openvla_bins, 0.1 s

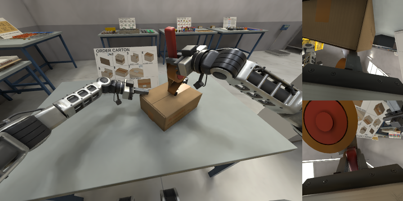R 84 -175 416, -54 -40 74, -74 64 -20, 22. L -27 -45 544, 93 13 33, -16 -67 73, 0. Base. Head -8 42. Camera 452, 0 -74 -67

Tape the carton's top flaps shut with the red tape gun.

117 133 122 132 130 123 28 128 128 128 128 128 128 0 128 128 128 128 128
